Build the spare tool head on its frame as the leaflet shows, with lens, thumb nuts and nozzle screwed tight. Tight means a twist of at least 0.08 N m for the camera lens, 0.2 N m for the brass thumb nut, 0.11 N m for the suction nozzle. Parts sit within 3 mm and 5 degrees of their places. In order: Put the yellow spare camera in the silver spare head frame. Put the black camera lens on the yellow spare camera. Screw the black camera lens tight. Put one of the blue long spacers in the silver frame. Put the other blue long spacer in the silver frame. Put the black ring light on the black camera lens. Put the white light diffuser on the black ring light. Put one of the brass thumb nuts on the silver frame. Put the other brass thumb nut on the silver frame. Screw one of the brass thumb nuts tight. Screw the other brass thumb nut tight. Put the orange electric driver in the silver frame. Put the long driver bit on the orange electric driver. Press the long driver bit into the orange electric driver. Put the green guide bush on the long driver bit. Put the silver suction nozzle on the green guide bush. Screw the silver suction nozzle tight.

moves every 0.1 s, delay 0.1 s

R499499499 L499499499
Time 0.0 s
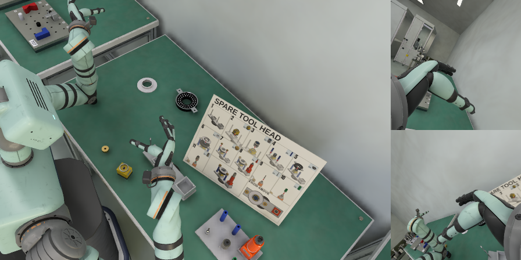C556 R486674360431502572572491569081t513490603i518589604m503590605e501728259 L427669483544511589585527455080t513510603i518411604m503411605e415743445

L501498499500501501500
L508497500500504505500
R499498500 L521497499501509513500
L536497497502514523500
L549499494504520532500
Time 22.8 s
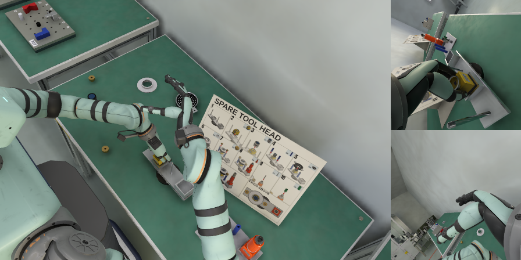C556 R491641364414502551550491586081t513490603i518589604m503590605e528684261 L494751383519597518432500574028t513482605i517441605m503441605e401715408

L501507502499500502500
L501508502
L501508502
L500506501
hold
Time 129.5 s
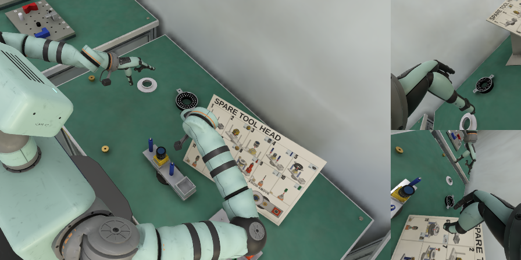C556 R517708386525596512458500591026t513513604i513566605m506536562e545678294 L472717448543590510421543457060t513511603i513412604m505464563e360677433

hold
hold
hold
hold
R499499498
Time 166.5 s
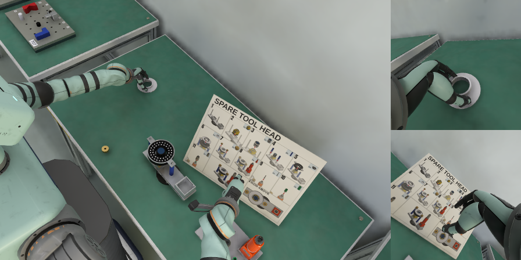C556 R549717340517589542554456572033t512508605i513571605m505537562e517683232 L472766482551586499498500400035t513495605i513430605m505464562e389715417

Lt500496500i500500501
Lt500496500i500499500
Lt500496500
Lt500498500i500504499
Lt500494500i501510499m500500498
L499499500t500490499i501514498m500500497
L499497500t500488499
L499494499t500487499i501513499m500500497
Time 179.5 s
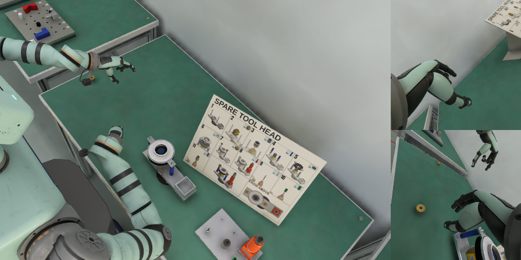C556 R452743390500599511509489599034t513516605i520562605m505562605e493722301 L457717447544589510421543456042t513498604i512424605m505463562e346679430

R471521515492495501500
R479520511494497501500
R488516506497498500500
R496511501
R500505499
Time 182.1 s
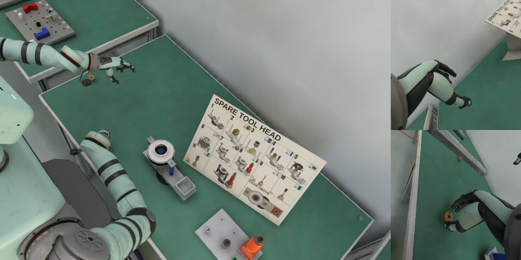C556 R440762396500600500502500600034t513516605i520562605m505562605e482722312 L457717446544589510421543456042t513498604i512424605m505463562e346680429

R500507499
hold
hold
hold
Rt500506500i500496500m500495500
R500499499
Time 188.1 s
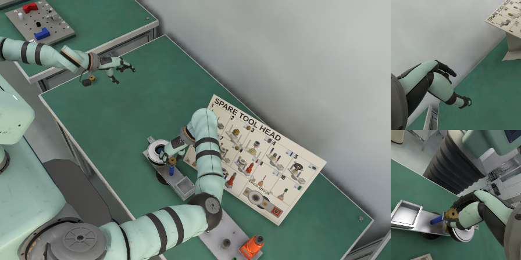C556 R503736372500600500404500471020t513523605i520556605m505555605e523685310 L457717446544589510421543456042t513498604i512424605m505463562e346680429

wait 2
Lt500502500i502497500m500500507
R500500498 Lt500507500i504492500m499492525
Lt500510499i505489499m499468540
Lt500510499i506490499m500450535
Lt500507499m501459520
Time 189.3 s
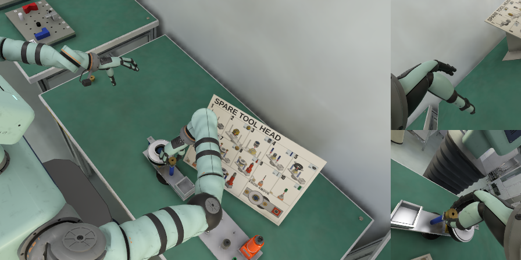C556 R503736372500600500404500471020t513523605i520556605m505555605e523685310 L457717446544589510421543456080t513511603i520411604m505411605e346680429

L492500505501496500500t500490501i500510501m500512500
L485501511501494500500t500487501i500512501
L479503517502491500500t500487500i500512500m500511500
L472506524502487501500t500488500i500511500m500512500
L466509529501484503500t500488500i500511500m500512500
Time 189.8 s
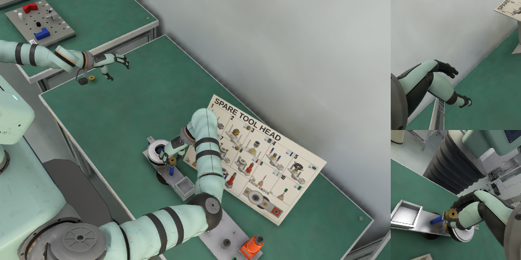C556 R503736372500600500404500471020t513523605i520556605m505555605e523685310 L449719453542589517427544448059t513497604i520425605m505424606e341680427

L463513531500483505500t500493500i500511500m500511500
L464517531499484507500t500495500i500505500m500505500
L466521530496485509500t500496500i500504500m500504500
L468524528494485510500i500502500
L472526525492487510500t500501500i500501500e506493506
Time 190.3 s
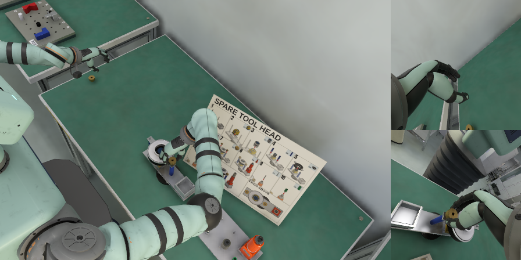C556 R503736372500600500404500471020t513523605i520556605m505555605e523685310 L429729470525594523440533427038t513487605i520436606m505436606e335679422

L475528523490488511500t500496499i500504499m500503499
L477529522489489511500t500498500i500501500m500500499
L479530520489490510500t500495500i500502500m500502500
L483529516490492507500t500500501i500499500m500499500
L487526511493494505500
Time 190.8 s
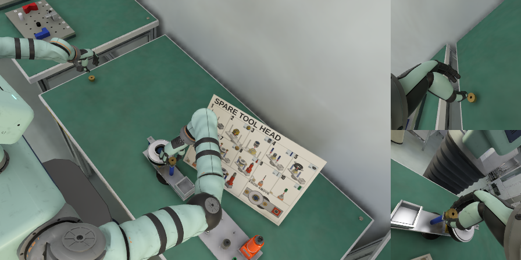C556 R503736372500600500404500471020t513523605i520556605m505555605e523685310 L415746482504600506453507412032t513483604i520438605m505438605e339678426

L492519505496496504500t500501500i500499500
L497512501
L500505500
L500500499
hold
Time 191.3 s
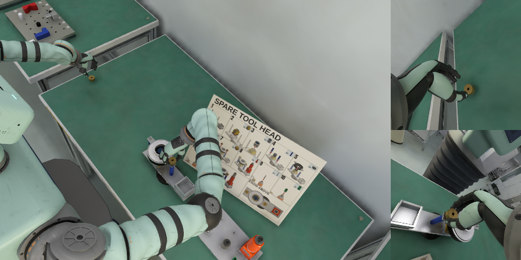C556 R504736372500600500404500471020t513523605i520556605m505555605e523685309 L412755484500600500457500410033t513484605i520437605m505438605e343683427

hold
Rt499510497i500495498m500496499
hold
L500497499
hold
hold
L500498499
hold
L500498499
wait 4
Rt501510498 L500502499
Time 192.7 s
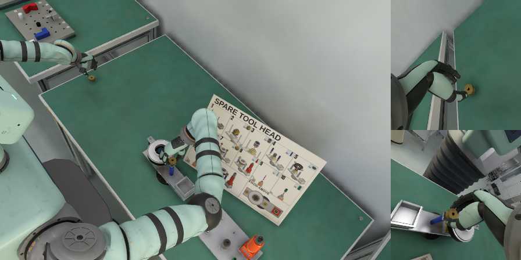C556 R504736372500600500404500471020t513524604i520556605m506555605e523685309 L412755484500600500457500410033t513484605i520437605m505438605e343683427

L500507499
L500512499
L499515499
L499513498500500500500
L500511498
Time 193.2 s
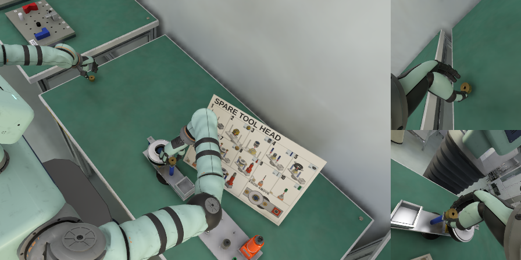C556 R503736372500600500404500471020t513523605i520556605m506555605e523685309 L412760485500600500457500410033t513484605i520437605m505438605e345687426

L500509499
L500506499
L500502499
hold
hold
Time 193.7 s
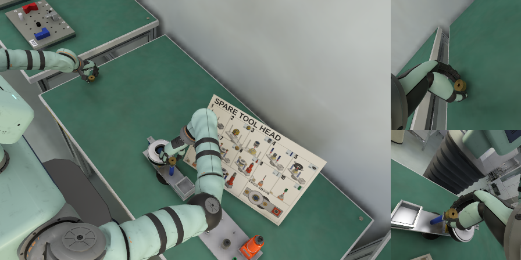C556 R503736372500600500404500471020t513523605i520556605m506555605e523685309 L412765485500600500457500409033t513484605i520437605m505438605e346690425

L500498498t500497500i500503500m500502500
Lt500495500i500505500m500504500
Lt500495500i500505500m500504500
Lt500495500i500505500m500504500
Lt500496500i500505500m500504500
Lt500496500i500505500m500504500
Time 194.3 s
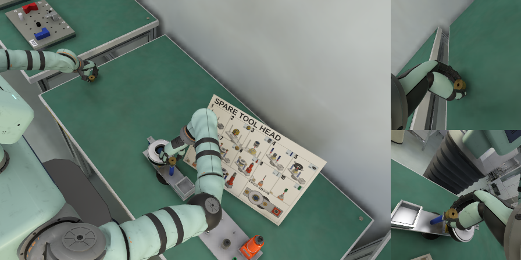C556 R504736372500600500404500471020t513523605i520556605m506555605e523685309 L412765484500600500457500409023t513479605i520443605m505442605e346690425

Lt500501500i500501500m500504500
Lt500497499i500502499m500501500
Lt500492498i499503499m500502499
Lt501488497i499504499
Lt501491498i499503499
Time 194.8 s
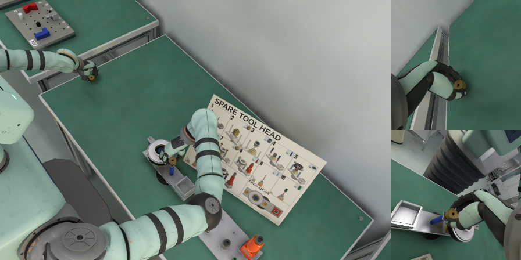C556 R503736372500600500404500471020t513523605i520556605m506555605e523685309 L412765484500600500457500409021t513478604i520445605m505444605e346690425

L500495499i500505499m500503499
L500490498m500504499
L503484494
L508480488500501500500t501492498i499505499
L515479480500503500500t501491498m500504498
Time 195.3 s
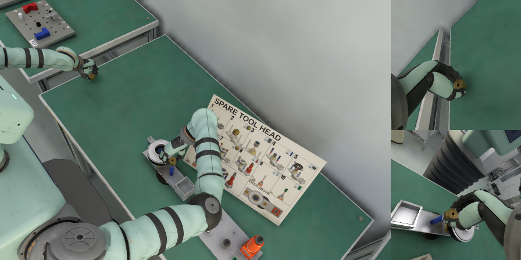C556 R503736372500600500404500471020t513523605i520556605m506555605e523685309 L413761483500600500457500410020t513477604i521445605m506444605e345688426

Rt502511497i499495499 L520479473500504500500t501490497i499505498m500505498
L525480466500505500500t501489497i499506498
L529482461500505500500
L531484458499505500500
L531484458499506500500
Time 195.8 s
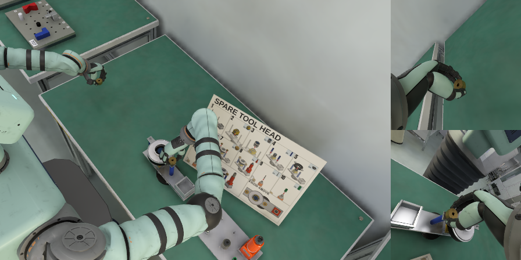C556 R504736372500600500404500471020t513524604i520557605m506555605e523685309 L426751467500600501450501413019t513477604i520445605m506444605e345687426

L531484458500506500500
L531484458500505500500e520511504
L531484458499505500500
L531484458499506500500
L531484458500506500500
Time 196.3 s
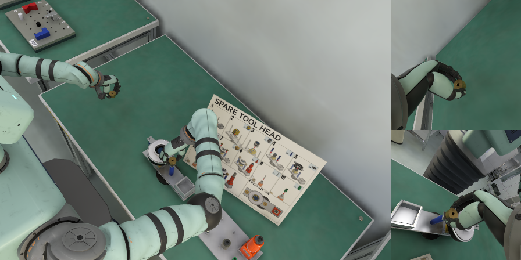C556 R504736372500600500404500471020t513524604i520557605m506555605e523685310 L444743444500600500442500419019t513477604i521445605m506444605e354693428

L531484458500506500500
L531484458500505500500
L531484458500505500500
L531484458499506500500
L531484458499506500500
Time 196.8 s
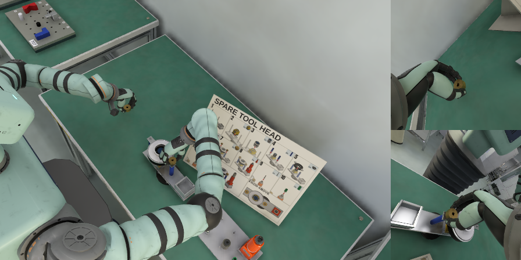C556 R504736372500600500404500471020t513524604i520557605m506555605e523685310 L462735422500600500434500425019t513477604i521445605m506444605e373703427

L531484458500505500500e547508492
L530485459500505500500
L527488463500505500500
L523491467500505500500
L518497474
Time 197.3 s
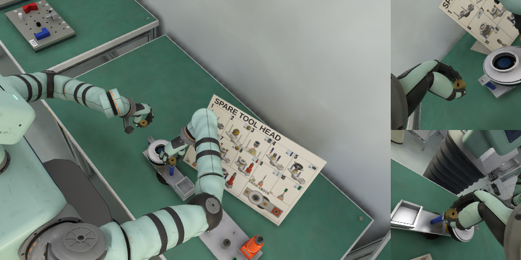C556 R504736372500600500404500471020t513524604i520557605m506555605e523685310 L478729401500600500426500432019t513477604i521445605m506444605e397707422

L513502481499502499500
L507505489499502499500
L502505495
L500503498
hold
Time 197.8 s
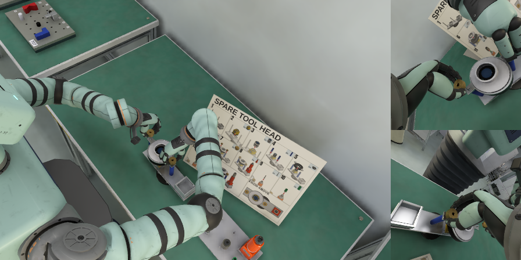C556 R504736372500600500404500471020t513524604i520557605m506555605e523685310 L483731395500600499424500435019t513477604i521445605m506444605e405709418

hold
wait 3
L499499500t502490498m499505498
hold
hold
hold
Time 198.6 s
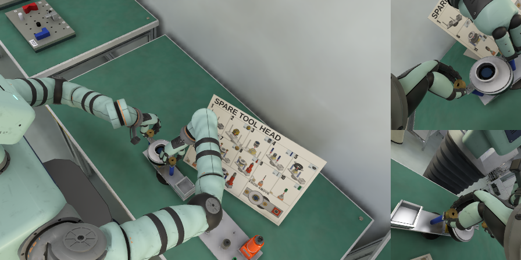C556 R504736372500600500404500471020t513524604i520557605m506555605e523685310 L483731395500600499424500435019t514477604i520445605m505444605e405709418

L499498498501500500500
hold
hold
hold
L499500499
L499502499
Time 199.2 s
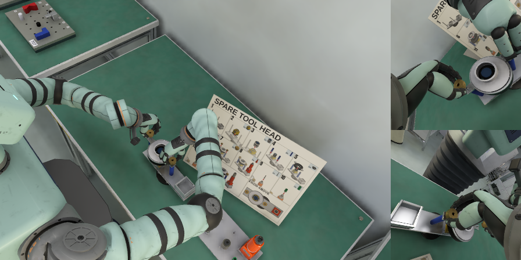C556 R504736372500600500404500471020t513524604i520557605m506555605e523685310 L483731395500600500424500435019t514477605i520445605m505445605e405709418

L499503498
L499504497
L499504497
L499504498
L499503499
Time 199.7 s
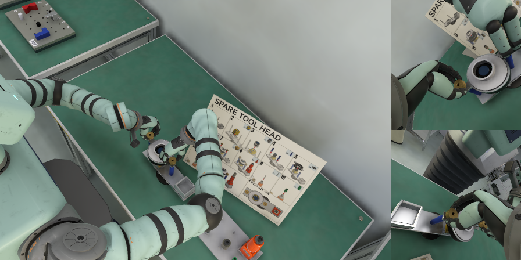C556 R504736372500600500404500471020t513524604i520557605m506555605e523685310 L483734394500600500424500435019t514477605i520445605m505445605e404710417

L500503499
L500502499t500489497
L499502499
hold
hold
R500500498500510500500 L499500499500511500500
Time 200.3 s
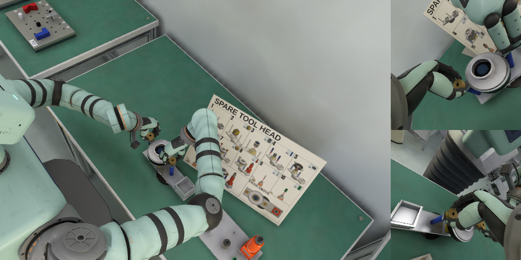C556 R504736372500600500404500471020t513524604i520557605m506555605e523685310 L483736394500600500424500435019t514476604i521445605m505444605e403711417

R500500498500521500500 L499500499500524500500
R500500498500531500500t501510498m499495498 L499500499500535501500
R501500498500539500500 L498500499500544501500
R501500498500544500500 L498500500499550500500
R501500498500546500500 L498500500499552500500
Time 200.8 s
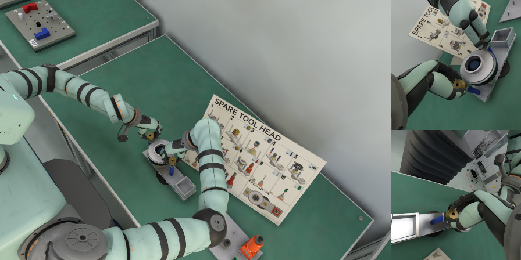C556 R504736372500600500401500514019t512524604i520557605m505555605e526688299 L483736394499600501402499479018t513475604i521445605m504443605e397702427

R501500498500546500500 L499499500499552500500
R500500497501546500500e501508467 L499499501499552500500t501492498m501507498
R500499497501546500500 L500500501499553500500e518490501
R500499497501546500500 L500500500499553500500
R500500498501546500500e495511485 L499499500499553500500
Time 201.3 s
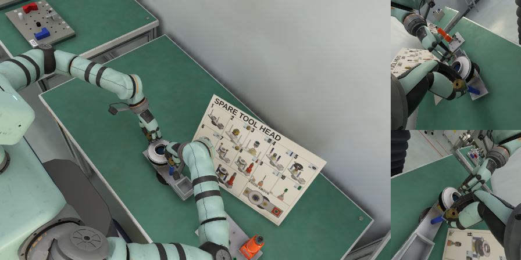C556 R504736371501600499447501585019t512525604i521557605m505555605e528692281 L483736395499600501428499570019t513476604i521445605m505443605e398690433

R499500498501546500500 L500499500499553500500
R499499498501547500500 L500499500500553500500
R499499498501547500500 L500499500500552500500
R499499499501547500500 L500499499500552501500
R499499499500547499500e477528525 L500499499501552501500
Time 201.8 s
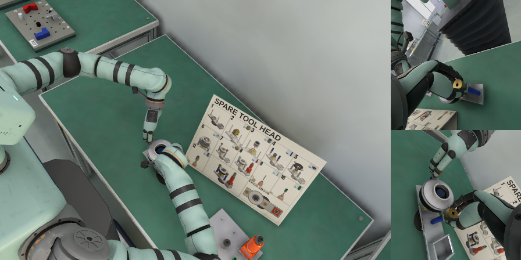C556 R504736370499600499530501595019t513525605i521558605m505555605e524700279 L483736395501600499519500598019t514476604i520446605m505444605e419686427

R499499499500546499500 L500499499501553500500
R498499499500545499500 L500499499501551500500t499490498m500505499
R498499500500539499500t501509497i498493498m501497499 L500499499501543500500
R498499500500529499500 L500499499501533500500e516490487
R499499499500516499500 L500499499501519500500
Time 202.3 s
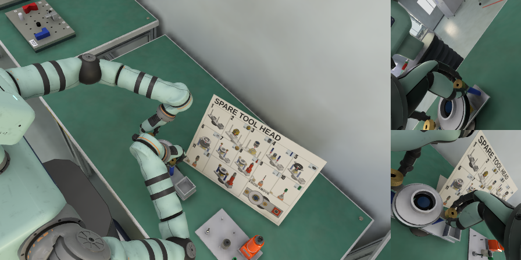C556 R503736370499600500590501543019t513524605i521557605m505553605e507716293 L483736395500600499590500543019t514477605i520446605m505444605e436680415

R499499499500506499500
L500499499500501500500
hold
Rt502507498i499495499m500498499 Lt498493498i499504499m500504498
R500499500500499499500t501502500i500498500m500499500 L499499499500499500500t499498500i500502500m500502500
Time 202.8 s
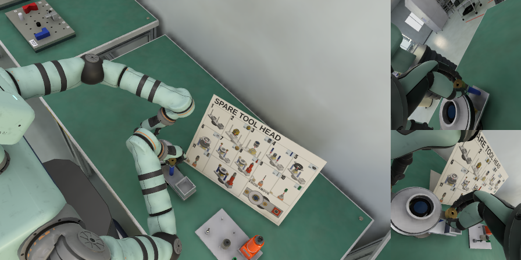C556 R503736370499600500596500529019t513524604i520557605m505553605e500720296 L483736395500600500596500527019t514476605i521445605m505444605e438678414

R500499500500497500500t500499500i500501500m500501500 L499499499500496500500t500501500i500499500m500499500
R499499500500491500500t500499500i500502500m500502500 L499499498500491500500t500501500i500499500
R499499501500485500500t500499500i500503500m500503500e528482491 L499499498500484500500t500502500i500498500m500498500
R500498501500476500500t500498500i500503500m500503500 L499499499500474500500t500502500i500498500m500497500
R500498500500467500500t500497500m500503500 L499499499500464500500t500503500i500496500m500497500
